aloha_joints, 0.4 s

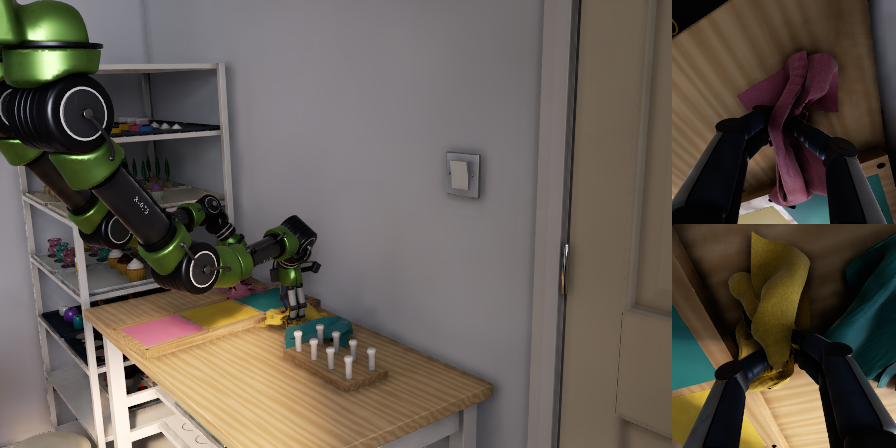R joints -18 32 63 36 -74 111, 653 30 807, 7 0 -100, -14 -99 -1, 0, tips 0 -5 145, 12 6 146, -12 5 147. L joints 21 32 61 -150 68 -57, 682 399 800, 0 4 -100, 86 -50 -2, 0, tips 0 8 144, 12 -6 146, -12 -5 146. Torso joints 600. Base. Camera -204 -1303 1383, 59 78 -21, 80 -60 -3
[0.361, 0.563, 1.065, -2.614, 1.189, -0.994, 0.00, 0.000, 0.008, 0.144, 0.012, -0.006, 0.146, -0.012, -0.005, 0.146, -0.320, 0.551, 1.094, 0.620, -1.284, 1.937, 0.00, 0.000, -0.005, 0.145, 0.012, 0.006, 0.146, -0.012, 0.005, 0.147, 0.600, 0.000, 0.000, 0.000]

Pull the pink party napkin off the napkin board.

[0.364, 0.568, 1.055, -2.628, 1.191, -1.025, 0.00, 0.000, -0.023, 0.124, 0.012, 0.019, 0.131, -0.012, 0.020, 0.132, -0.310, 0.548, 1.093, 0.623, -1.287, 1.927, 0.00, 0.000, 0.026, 0.123, 0.012, -0.019, 0.131, -0.012, -0.020, 0.131, 0.600, 0.000, 0.000, 0.000]
